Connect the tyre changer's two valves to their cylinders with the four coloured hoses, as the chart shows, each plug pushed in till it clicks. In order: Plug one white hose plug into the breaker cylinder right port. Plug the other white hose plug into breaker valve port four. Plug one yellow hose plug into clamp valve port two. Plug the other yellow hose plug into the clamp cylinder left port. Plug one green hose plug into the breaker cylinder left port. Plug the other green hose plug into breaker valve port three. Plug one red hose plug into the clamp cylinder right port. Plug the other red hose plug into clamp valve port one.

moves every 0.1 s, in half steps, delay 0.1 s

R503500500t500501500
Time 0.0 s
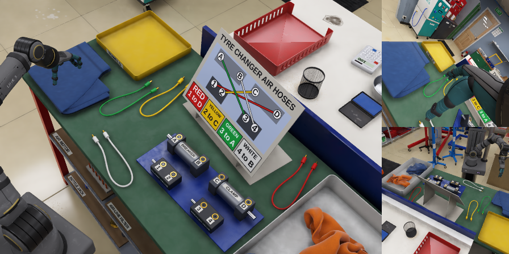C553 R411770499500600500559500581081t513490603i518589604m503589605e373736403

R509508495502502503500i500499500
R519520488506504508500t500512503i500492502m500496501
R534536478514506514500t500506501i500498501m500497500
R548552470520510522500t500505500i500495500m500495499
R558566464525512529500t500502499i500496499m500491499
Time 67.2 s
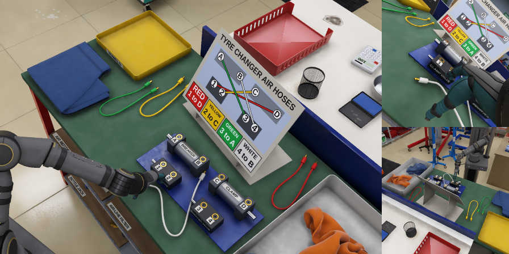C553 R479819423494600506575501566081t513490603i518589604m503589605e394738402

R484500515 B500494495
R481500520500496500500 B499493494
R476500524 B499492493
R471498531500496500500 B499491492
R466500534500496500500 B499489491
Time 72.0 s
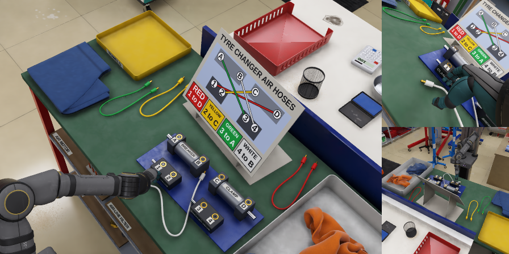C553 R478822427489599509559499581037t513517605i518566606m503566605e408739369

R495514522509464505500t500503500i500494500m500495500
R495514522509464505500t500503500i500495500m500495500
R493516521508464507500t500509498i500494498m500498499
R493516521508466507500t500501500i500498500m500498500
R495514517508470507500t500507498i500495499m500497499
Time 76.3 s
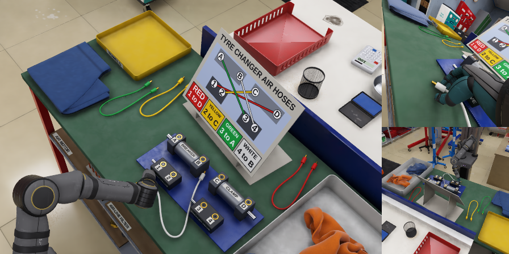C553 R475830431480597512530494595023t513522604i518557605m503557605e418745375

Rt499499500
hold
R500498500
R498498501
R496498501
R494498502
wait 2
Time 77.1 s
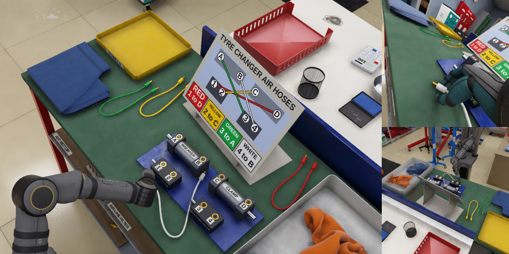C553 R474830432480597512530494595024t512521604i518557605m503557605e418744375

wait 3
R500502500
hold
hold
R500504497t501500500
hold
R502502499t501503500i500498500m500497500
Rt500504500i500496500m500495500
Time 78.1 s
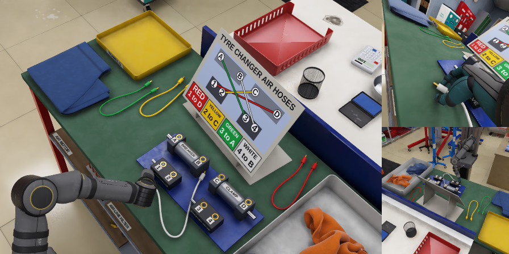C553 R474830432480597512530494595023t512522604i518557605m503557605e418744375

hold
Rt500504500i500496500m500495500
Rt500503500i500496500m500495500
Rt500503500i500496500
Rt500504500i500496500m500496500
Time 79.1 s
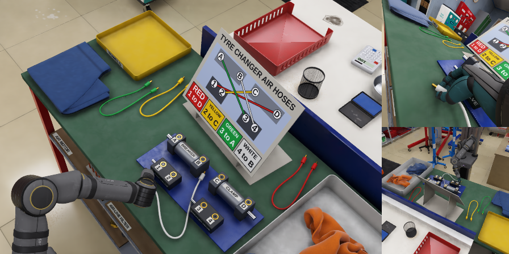C553 R474830432480597513530494595010t513528604i518550605m504549605e418745375

Rm500496498
hold
R502496499
R499488498499500498500m500496499
R498474497499500496500
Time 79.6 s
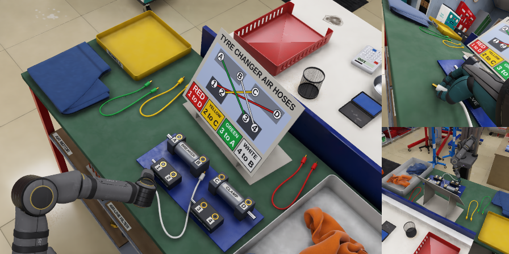C553 R474830432480597512530494595009t513529604i517550605m503549604e418744374

R498456497497500490500t500507498i500494498m500498499
R501444494495500481500
R507438492492500471500
R514438489490498462500i500495498
R520444484489498457500
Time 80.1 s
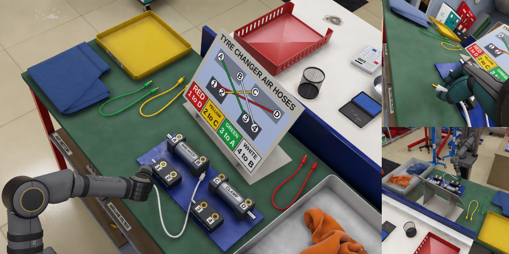C553 R474823431488599510529494595009t512528604i518550605m503549605e413740371

R525454480488498456500
R527464479487498454500
R527472476488498453500e461488477
R527476473488498453500
R528478470488500453500
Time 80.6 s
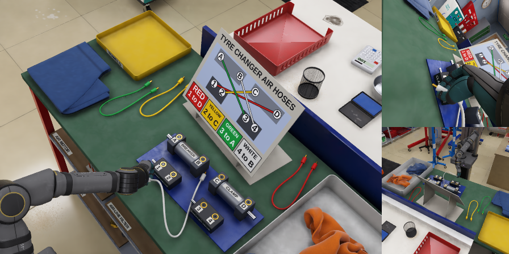C553 R480814427521598502525493596009t512528604i518550605m503549605e403736365

R531480468488500453500
R531484468488500453500
R531488468488498453500
R531492468487498454500
R534492468487500454500
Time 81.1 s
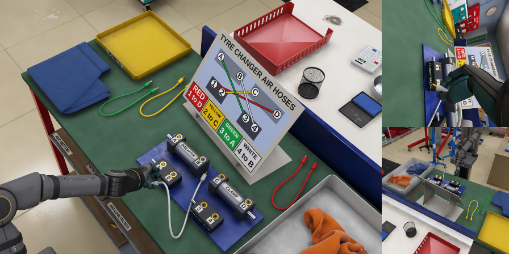C553 R486810421550587495522492597009t512528604i518550605m503549605e396737363

R536492469488500453500
R539492472488500453500
R539492472490500452500
R540492471490500452500
R541494468490500452500e453636540
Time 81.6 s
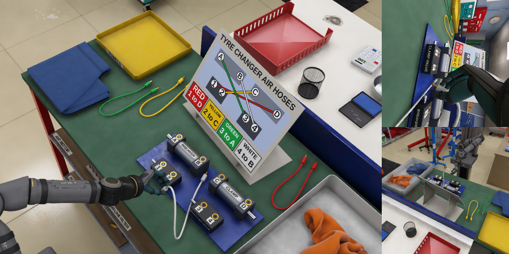C553 R493808416571569490520494598009t512528604i518550605m503549605e387750369

R542496467490500452500e466634534
R545496467490498452500e478626527
R545498467490498452500e493600521
R546502468488498453500e506570518
R539502472491500459500e510540513
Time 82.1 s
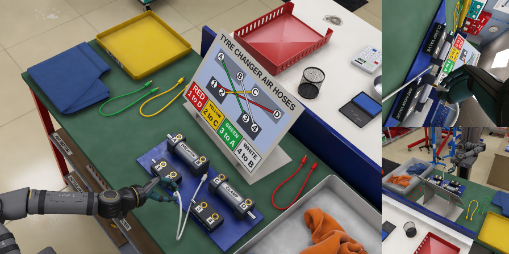C553 R502807410589543486518494598009t512528604i518550605m503549605e380774376

R533502477492500468500e514518512
R520500484
hold
R506500495499502496500
hold
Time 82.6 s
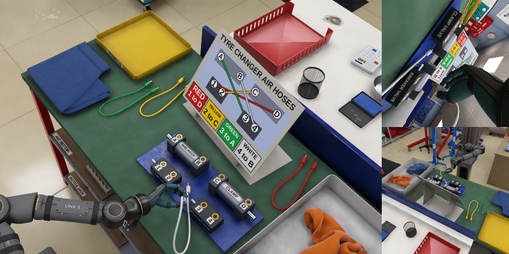C553 R507806406596523485516496599009t512528604i518550605m503549604e382778378

R502500499
hold
hold
hold
hold
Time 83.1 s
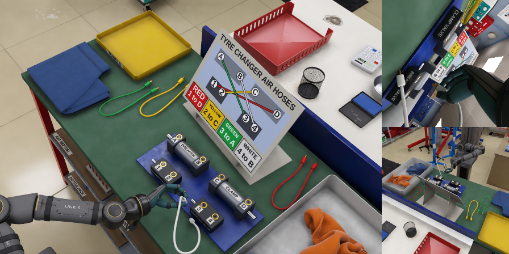C553 R507806406596522484517496598009t513528604i518550605m503549604e382779378

hold
hold
hold
hold
hold
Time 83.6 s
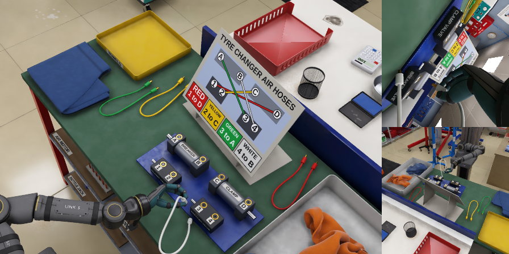C553 R507806406596522484517496598009t513528604i518550605m503549604e382779378

hold
hold
hold
hold
hold
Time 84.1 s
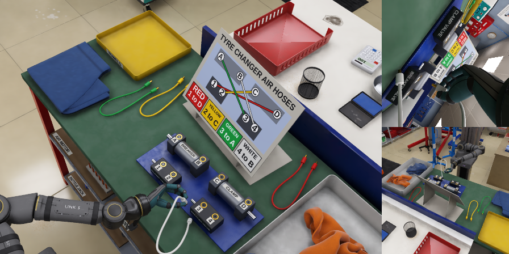C553 R507806406596522484517496598009t513528604i518550605m503549604e382779378

hold
hold
hold
hold
hold
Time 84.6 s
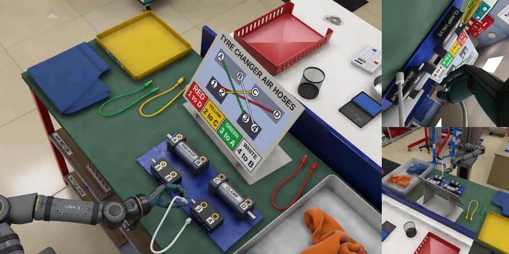C553 R507806406596522484517496598009t512528604i518551605m503548604e382779378

hold
hold
Rt501505498i500495499
Rt501504499i500496499m500500501
Rt501503499
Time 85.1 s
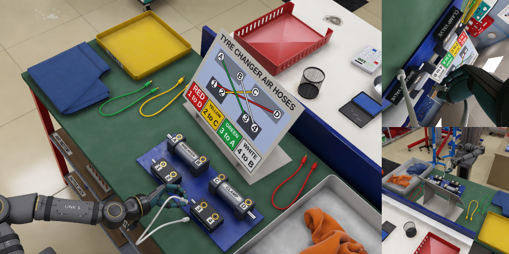C553 R507806406596522484517496598008t512529604i518551605m503547604e382779378

Rt501504499
hold
hold
hold
hold
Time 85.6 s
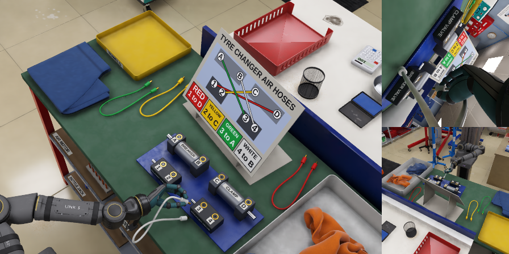C553 R507806406596522484517496598008t513529604i518551605m503548605e382779378

hold
hold
hold
hold
hold
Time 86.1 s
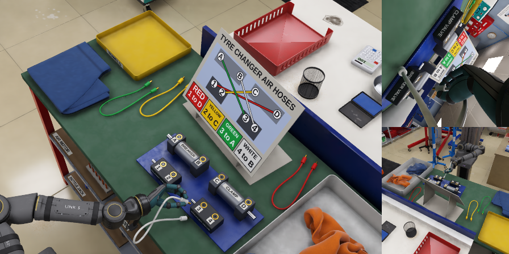C553 R507806406596522484517496598008t513529604i518551605m503548605e382779378

R510500497
R522502495501500502500e523482513
R539504492502500503500
R553508489502500506500e558460525
R560512488502500506500e571458525
R563512486504500505500e577454523
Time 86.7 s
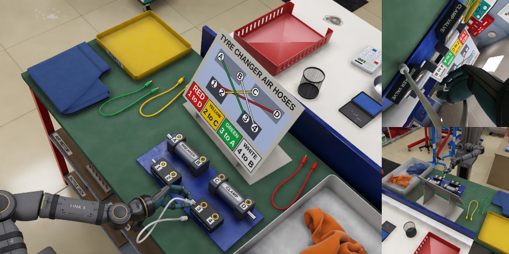C553 R512807405596524484517495598008t513529604i518551605m503548605e387776381

R563514486504500505500e579458519
R562518484504500505500e581462515
R563522486504500505500e581468512
R560522486e580474511
R553522486e569480507
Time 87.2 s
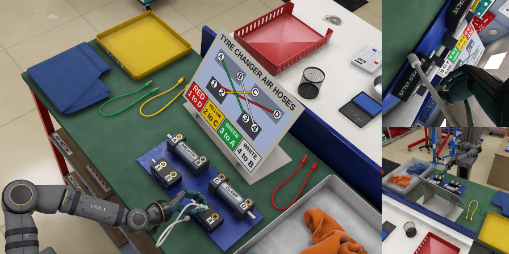C553 R525811402595527485518493598008t513529604i518551605m503548605e405768385

R543518489
R527512492
hold
hold
hold
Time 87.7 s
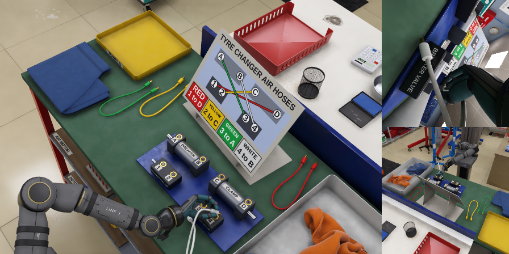C553 R531814400595528485518493598008t513529604i518551605m503548605e412767386

hold
hold
hold
hold
hold
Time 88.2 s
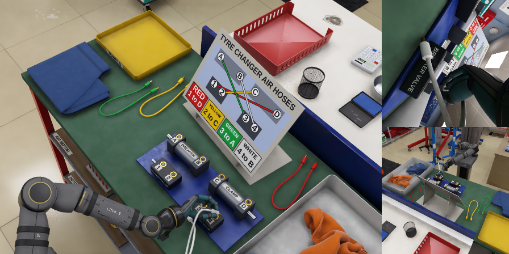C553 R531814400595528485517493598008t513529604i518551605m503548605e412767386

hold
hold
hold
hold
hold
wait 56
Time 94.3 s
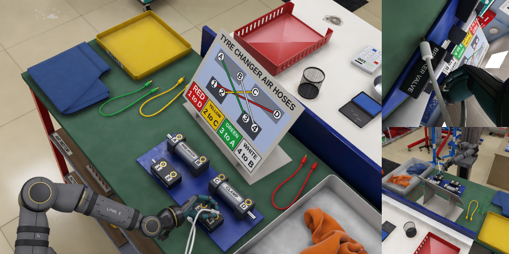C553 R531814400595528485517493598008t513529604i518551605m503548605e412767386

hold
hold
hold
hold
hold
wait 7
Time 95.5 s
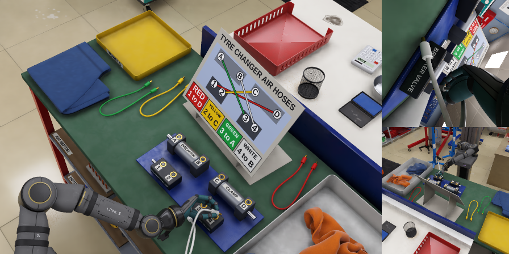C553 R531814400595528485518493598008t513529604i518551605m503548605e412767386

hold
hold
hold
hold
hold
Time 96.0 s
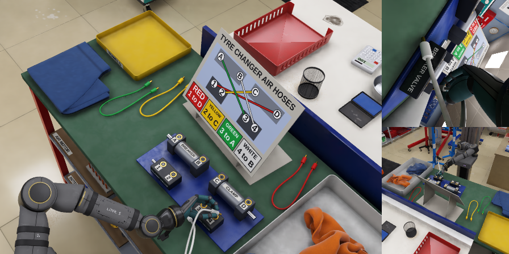C553 R531814400595528485517493598008t513529604i518551605m503548605e412767386

hold
hold
hold
hold
hold
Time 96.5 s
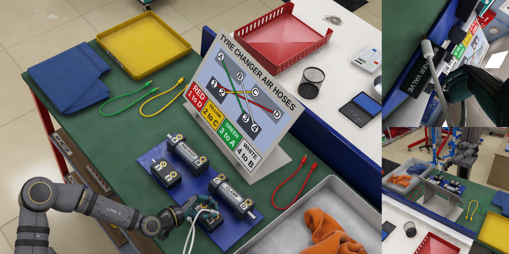C553 R531814400595528485517493598008t513529604i518551605m503548605e412767386

hold
hold
hold
hold
hold
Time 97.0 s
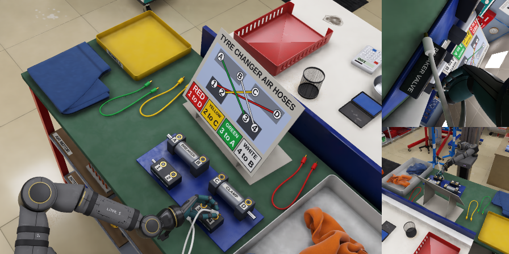C553 R531814400595528485517493598008t513529604i518551605m503548605e412767386

hold
hold
hold
hold
hold
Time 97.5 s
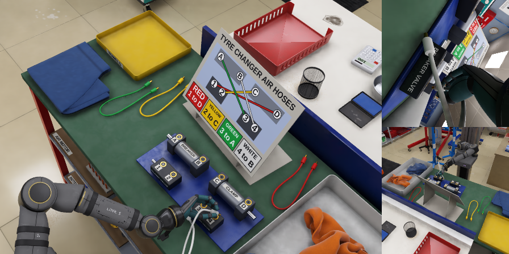C553 R531814400595528485517493598008t513529604i518551605m503548605e412767386

hold
hold
Rt500503500i500498500m500499500
Rt499495502i500504502m500500501
Rt499499502i500499502m500496501
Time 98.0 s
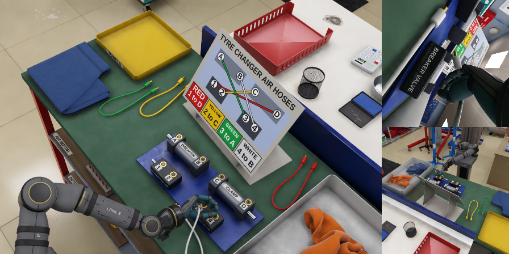C553 R531814400595528485518493598002t513533603i518547605m503547605e412767386

Rt499501501i500497501m500495500
Rt500504500i500494499m500494499
Rt500505500i500493499m500494500
Rt500505500m500495500
Rt500505500i500495499
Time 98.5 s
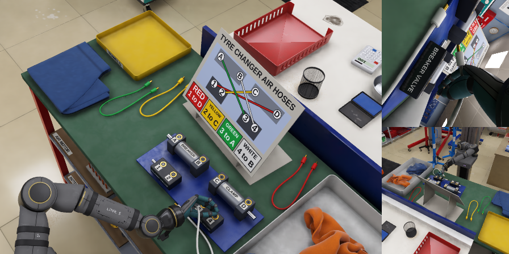C553 R531814400595528485518493598000t513534605i518543606m503540606e412767386

Rt500507499i500495498
Rt500507498i499495499m501497499
Rt501512496i498493497m501495498
Rt502516493i498489495m501494496
Rt502517494
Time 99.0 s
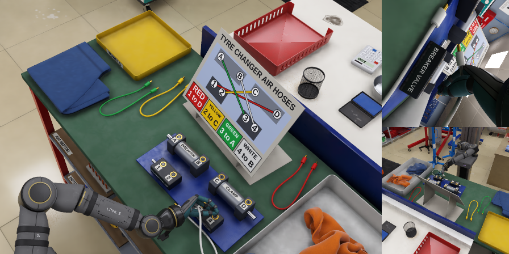C553 R531814400595528485518493598000t512535605i518540605m504538606e412767386

Rm500495497
hold
Rt502515494
hold
hold
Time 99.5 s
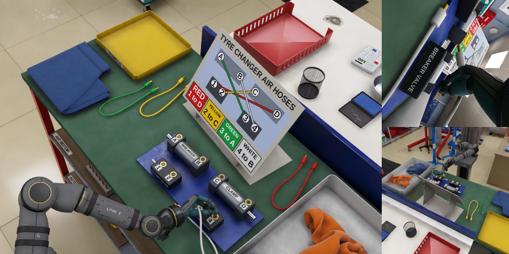C553 R531814400595528485518493598000t512540604i520540605m502537605e412767386

hold
hold
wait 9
R502496499499500506500
R502492499500500513500
R502500499500500500500
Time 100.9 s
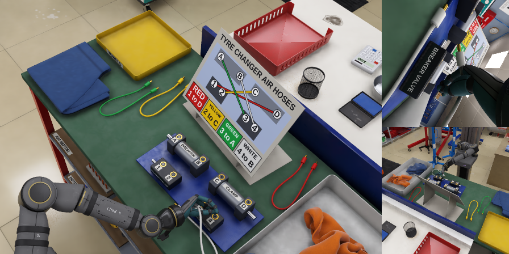C553 R531813400594530485518494598000t512540604i520539605m502537605e412765385

hold
hold
hold
hold
hold
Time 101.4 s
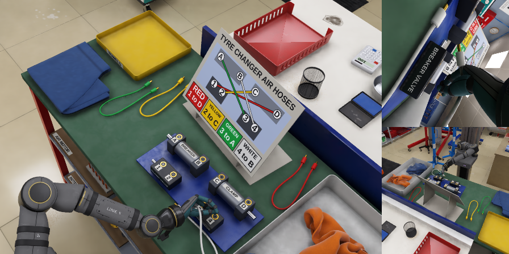C553 R531814400595528485518493598000t512540604i520539605m502537605e412767386

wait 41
R492496499501502502500
R482494496504502505500
R465490494505504509500
R454488490506506511500
R446488489507506515500
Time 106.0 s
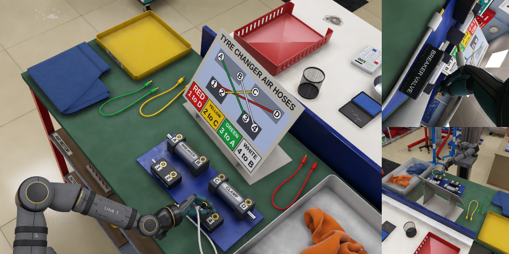C553 R529813400594530485518492598000t512540604i520539605m502537605e410765385

R440488489508508517500
R440492492509508518500
R442494495509510521500
R446496497510510523500
R450498498513512526500
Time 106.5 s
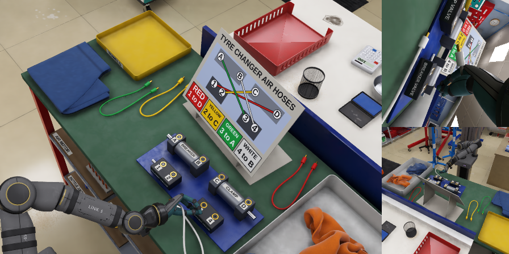C553 R517812399590541482524489596000t512540604i520539605m502537605e401755379

R453502499514512527500
R455504498512512528500
R458506498512512528500
R458506498512514528500
R462508500515514529500
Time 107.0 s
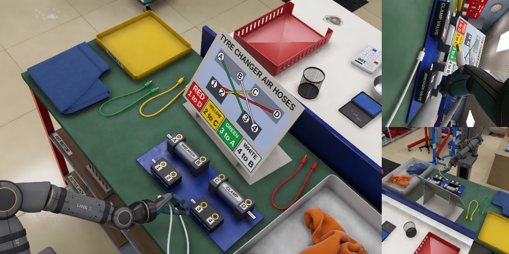C553 R507813398578559480535486593000t512540604i520539605m502537605e397743369

R464508500515514529500
R468510502515512529500
R471510505512512528500
R475510507512512528500
R479510509514512527500
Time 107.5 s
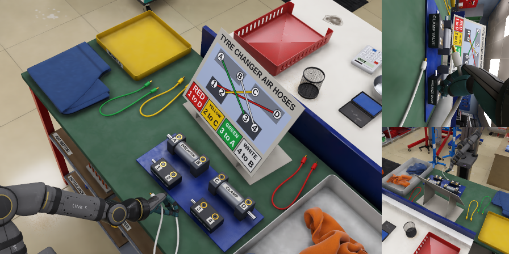C553 R500815398565573479544485588000t512540604i520539605m502537605e399737364

R485510510514512527500
R487510510514512527500
R487510510515514529500
R487510513514514530500
R487512513515512529500
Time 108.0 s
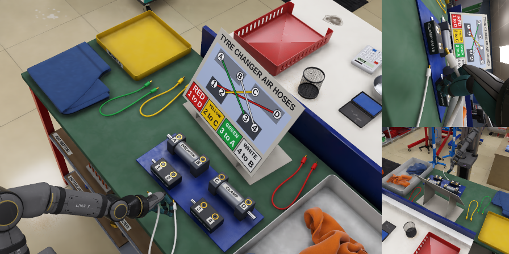C553 R495818401548586482555486582000t512540604i520539605m502537605e406730358

R489512511514512527500
R490514510514512527500
R490514510514512527500
R492516509514512530500
R493516508515512529500
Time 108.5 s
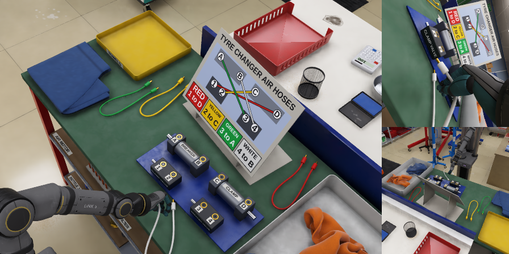C553 R492821403531594487563490577000t512540604i520539605m502537605e413728355

R495516507515512529500
R495516507514512527500
R498514507511512524500
R499512506510510520500
R500512503509508518500
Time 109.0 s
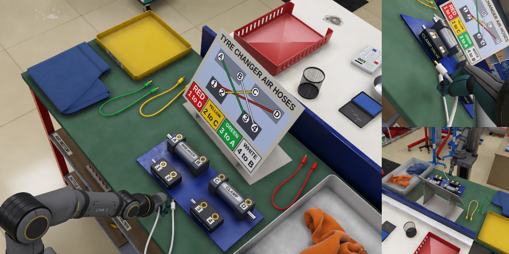C553 R490824405513599494571495570000t512540604i520539605m502537605e423726351

R498510501508506517500e514504502
R500508503508506517500
R501506504508504514500
hold
R502504503504502505500
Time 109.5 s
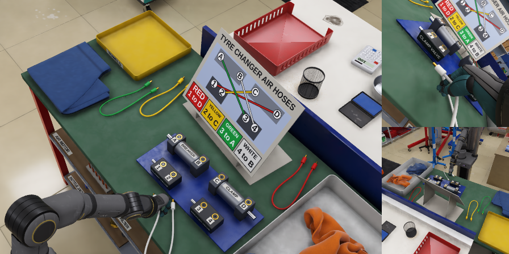C553 R490826405501600498575500567000t512540604i520539605m502537605e426726350

hold
hold
R502500499
hold
hold
hold
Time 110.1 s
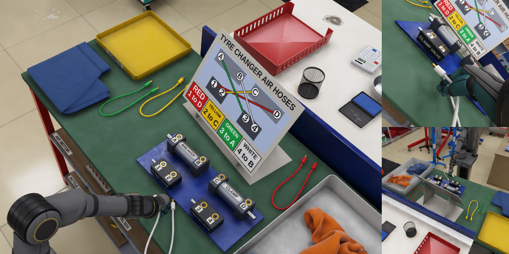C553 R490827406499600500575501566000t512540604i520539605m502537605e427726351

hold
R495500507500498500500
R488498517e482504516
R476498531500496500500
R468498543500494500500e460512534
R463498550500492500500
R461496554500492500500
